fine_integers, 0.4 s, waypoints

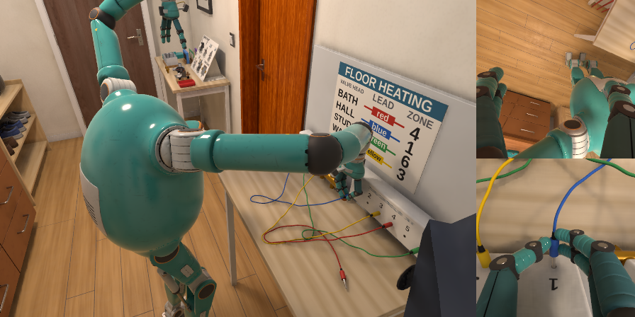R 473 -448 111, 1 0 -100, 24 97 0, 5, tips 0 -14 145, 12 7 146, -12 9 147. L 299 310 518, 0 0 -100, 0 -100 0, 126, tips 0 75 145, 12 -74 147, -12 -74 147. Base. Camera -294 -835 786, 51 66 -55, 78 -63 -3
47290,-44796,11107,3783,31130,-53,522,0,-1414,14522,1151,701,14607,-1152,935,14679,29938,30961,51823,31414,12,58,12610,0,7513,14545,1151,-7405,14655,-1152,-7406,14655,0,0,0

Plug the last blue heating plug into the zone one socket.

48654,-45221,11110,3779,31121,-72,0,0,451,13632,1151,-669,13934,-1152,-541,13980,29938,30945,51827,31414,11,54,12610,0,7514,14545,1152,-7405,14655,-1152,-7405,14655,-5,1,0
